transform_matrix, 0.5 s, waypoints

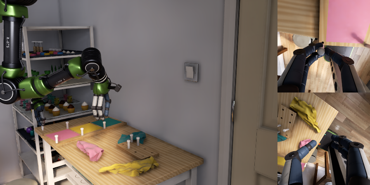R 318 -365 1064, 0 0 -100, -82 -57 0, 38, tips 0 -28 145, 12 27 146, -12 27 147. L 266 287 874, 11 3 -99, 6 -100 -2, 0, tips 0 8 144, 12 -11 147, -12 -3 145. Base. Camera -204 -1303 1383, 59 78 -21, 80 -60 -3
right matrix: 0.570 -0.822 -0.001 0.318 -0.822 -0.570 0.000 -0.365 -0.001 0.000 -1.000 1.064; gripper: 0.038; thumb: 0.000 -0.028 0.145; index: 0.012 0.027 0.146; middle: -0.012 0.027 0.147
left matrix: 0.992 0.060 0.113 0.266 0.057 -0.998 0.030 0.287 0.115 -0.024 -0.993 0.874; gripper: 0.000; thumb: 0.000 0.008 0.144; index: 0.012 -0.011 0.147; middle: -0.012 -0.003 0.145
base: 0.000 0.000 0.000

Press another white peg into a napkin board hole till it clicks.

right matrix: 0.570 -0.822 -0.001 0.318 -0.822 -0.570 0.000 -0.365 -0.001 0.001 -1.000 1.064; middle: -0.012 0.026 0.147
left matrix: 0.992 -0.035 0.119 0.264 -0.038 -0.999 0.025 0.286 0.118 -0.030 -0.993 0.855; thumb: 0.000 0.004 0.143; index: 0.012 -0.004 0.145
